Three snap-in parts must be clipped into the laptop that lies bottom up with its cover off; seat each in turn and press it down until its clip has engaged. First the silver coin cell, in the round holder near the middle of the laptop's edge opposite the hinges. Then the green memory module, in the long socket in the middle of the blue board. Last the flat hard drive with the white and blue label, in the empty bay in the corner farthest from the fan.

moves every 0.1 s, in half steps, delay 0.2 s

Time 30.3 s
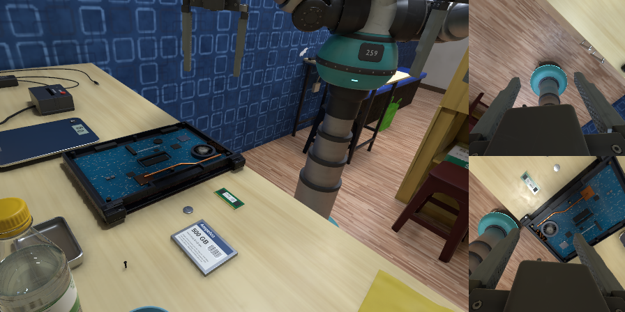C532 R493540389500600500400500505080e492480457 L588528371500600500400500505080e643494401

hold
R498500501
R492500502500504500500
R482498504497508499500
R470498508496512500500
R460500513496516500500
R451500518495522498500
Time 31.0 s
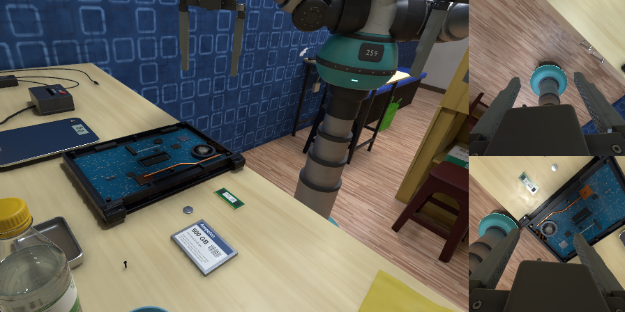C532 R491540390500600499400500508080e491480458 L588528371500600500400500505080e643494401

R443504524495526498500e485516532
R438510529495528498500e486520534
R433516531494532496500e484530535
R434524533495534494500e481540534
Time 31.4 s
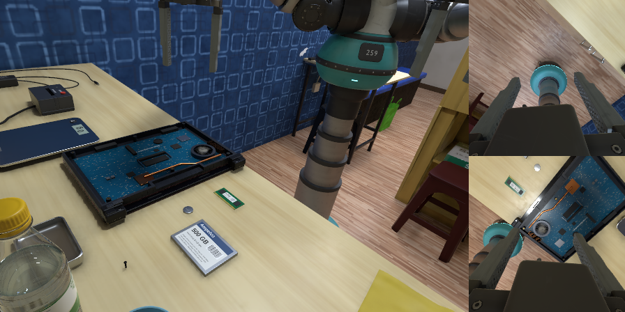C532 R481540394501600495403502524080e488484464 L588528371500600500400500505080e643494401

R437534536496534491500e480546532
R444546535497536490500e483552529
R453558530499534489500e486558521
R463566525501532488500e489564514
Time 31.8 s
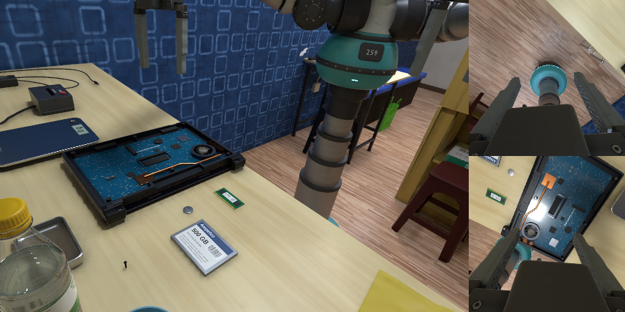C532 R466545401504599490412508547080e484492471 L588528371500600500400500505080e643493401

R477572516500530487500e491566504
R489578505502528486500
R504580494506524486500e499568480 Le500500500
R515580481507520487500e503570470
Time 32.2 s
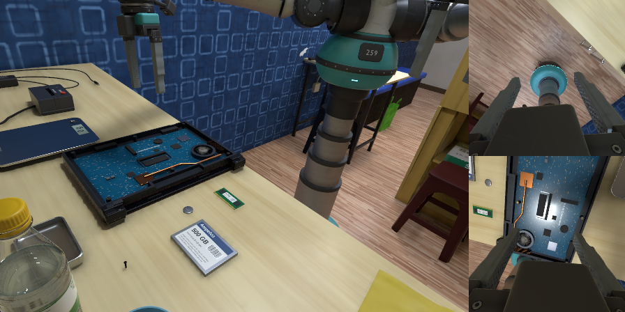C532 R458560407511599487428517567080e481506474 L588528371500600500400500505080e643494401

R529574463508516489500e508562458
R538568459509512491500e511552450
R541552448508508494500e516542443
R545544442508504498500e521534438
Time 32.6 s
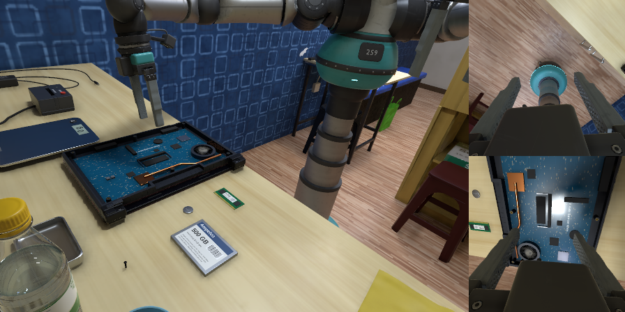C532 R461577403520598490442520579080e482521468 L588528371500600500400500505080e643494401

R548530436507502501500e521524436
R547518434506500504500e523514435
R544506436506500508500e526504436
R541494435505498511500e529496436
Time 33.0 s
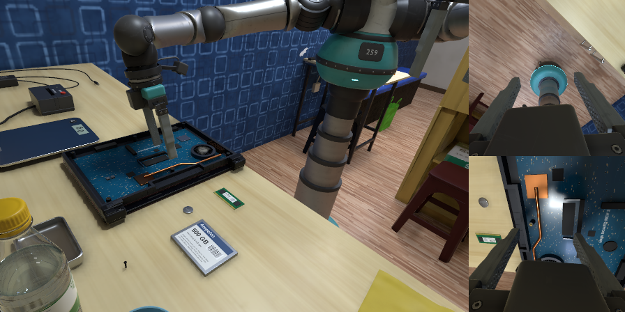C532 R471587390522597495445516582080e486529454 L588528371500600500400500505080e643494401

R537486439504498512500e527490442
R532480444502498513500e526486449
R526476449500498513500e524482454
R521474453500498513500e524482459
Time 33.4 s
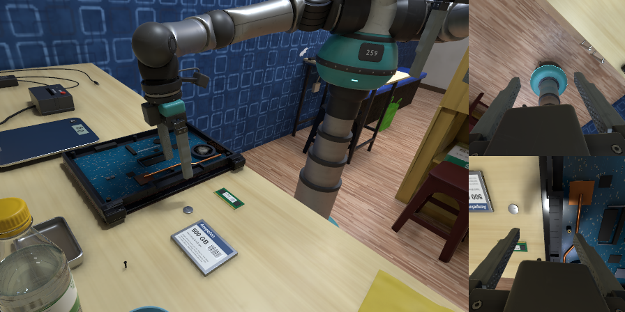C532 R479587377516599500444510582080e492528440 L588528371500600500400500505080e643494401

R516474461499498512500e521482465
R513474469499500512500e518484473
R511478477500500509500e514486479
R507484483499500507500
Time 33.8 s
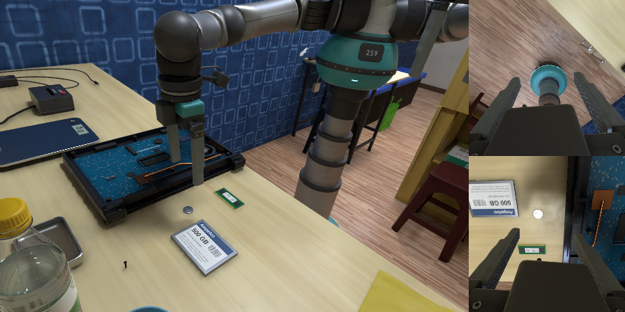C532 R485581366505600500442503581080e498524431 L588528371500600500400500505080e643494401

R504492489
hold
R500500500
hold
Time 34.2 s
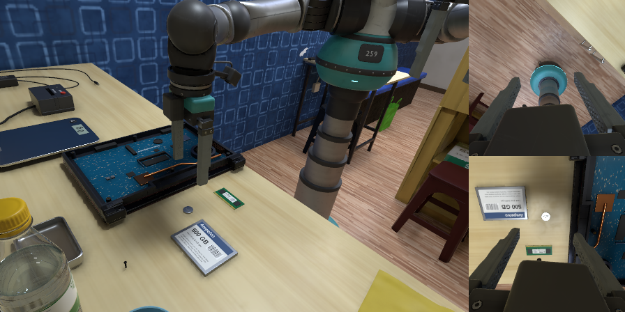C532 R487577362500600500442500581080e500522428 L588528371500600500400500505080e642494401

hold
R500528500500500500460
R500556500500500500460
R501566497500500500460
R501562497500500500466
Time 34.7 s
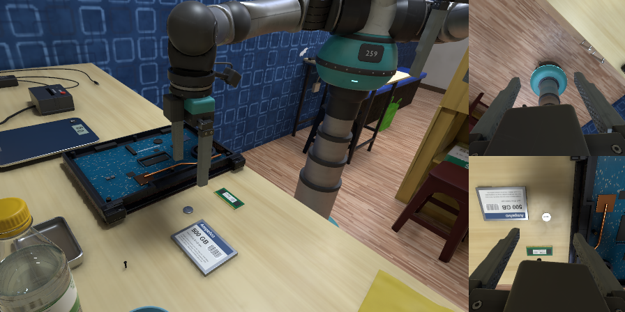C532 R487579362500600500442500581077e500523428 L588528371500600500400500505080e642494401

R501550497
R499536498
R500518500
R500506500
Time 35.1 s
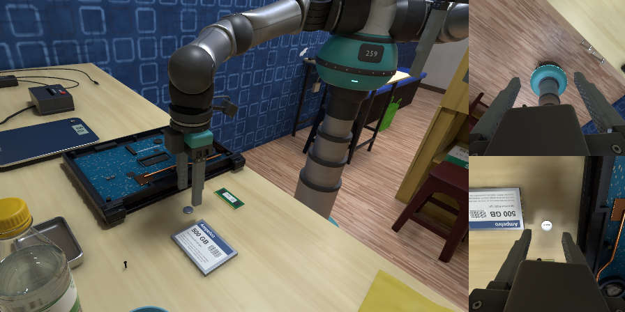C532 R487593361500600500442500582041e503529426 L588528371500600500400500505080e642494401

hold
hold
R500516500
R498532501
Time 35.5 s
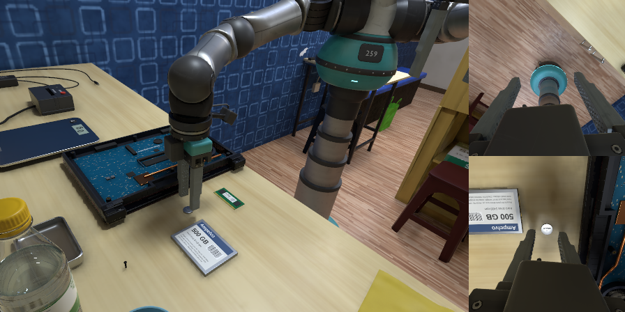C532 R487595361500600500442500581034e503530426 L588528371500600500400500505080e642494401

R498532501
R498522501
R500510500
R500504500
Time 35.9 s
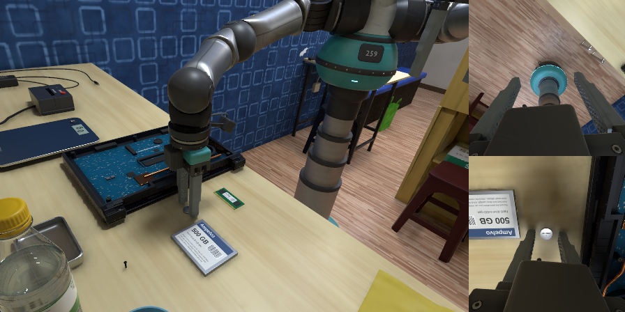C532 R487599361500600500442500582034e504532426 L588528371500600500400500505080e642494401

hold
hold
R500504500500500500467
hold
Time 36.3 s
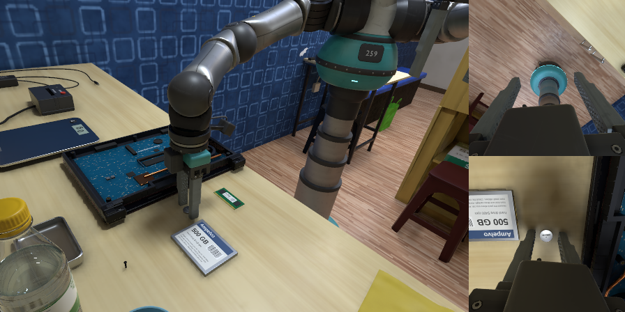C532 R487601361500600500442500581034e505532426 L588528371500600500400500505080e642494401

hold
hold
hold
hold
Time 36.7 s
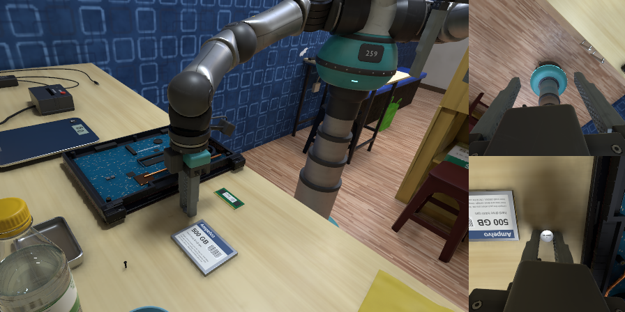C532 R487601361500600500442500581019e505532426 L588528371500600500400500505080e642494401

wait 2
R502478499
R500450500
R495426507
R490424516e472464521
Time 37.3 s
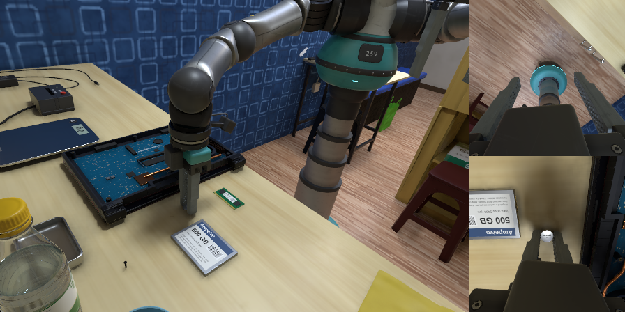C532 R487598361500600500442500581018e504531426 L588528371500600500400500505080e642494401

R493450513
hold
hold
hold
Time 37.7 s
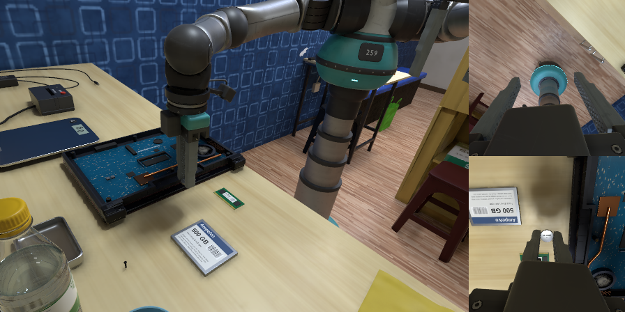C532 R485585363500600500442500581018e499525429 L588528371500600500400500505080e643494401

R485500532500506500500
R469498567500516500500
R456498596500532500500
R452498609499546498500
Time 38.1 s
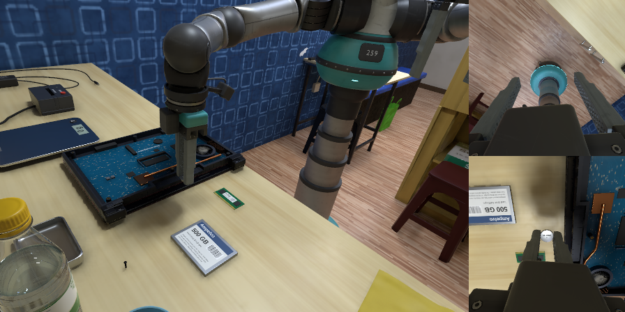C532 R483585368499600500445499583018e497525432 L588528371500600500400500505080e642494401

R450498615501552497500
R448498615501552497500
R448500611502548499500
R454502604500544500500
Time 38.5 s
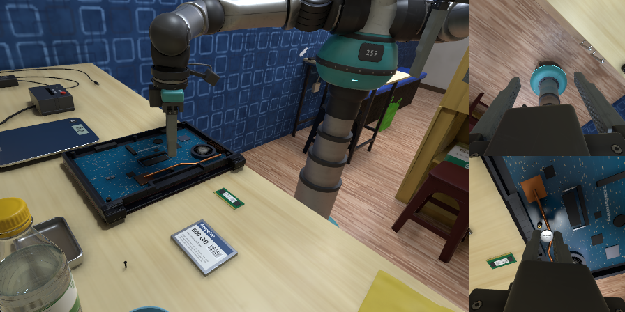C532 R472585392500600500476500597018e484523455 L588528371500600500400500505080e643494401

R460508589500536500500
R464516576502526499500
R475530553502514499500
R486540530
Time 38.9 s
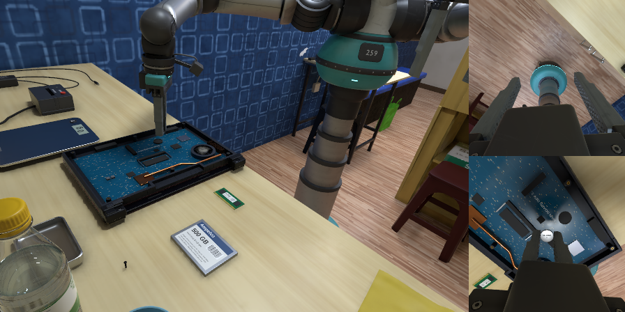C532 R463586413500600500507500600018e481512475 L588528371500600500400500505080e643494401

R493536513
R497526504500500500500
R498514501
hold
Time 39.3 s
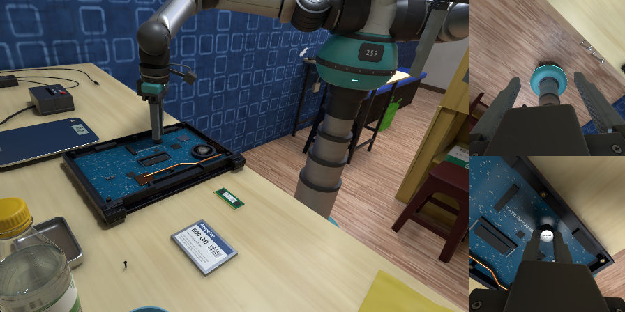C532 R460593419500600500511500599018e481510479 L588528371500600500400500505080e643494401

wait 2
R501502497
R501506497
R502508499
R502508499
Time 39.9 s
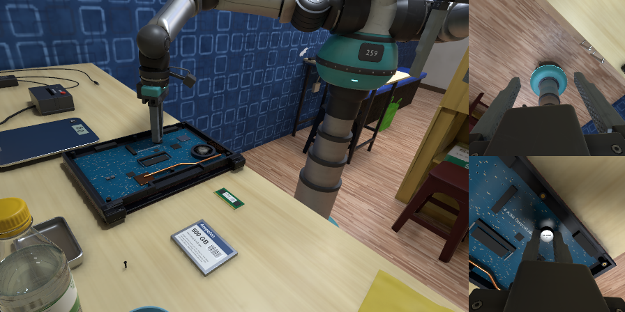C532 R459595419500600500511500599018e481511478 L588528371500600500400500505080e643494401

R500506500
hold
hold
R501498502
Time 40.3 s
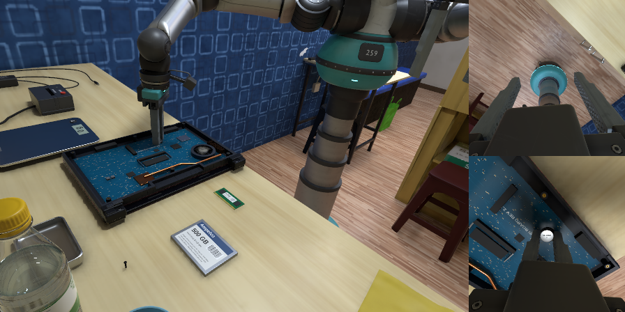C532 R460596419500600500511500599018e481511478 L588528371500600500400500505080e643494401

R499498503
hold
R500502500
R500502500
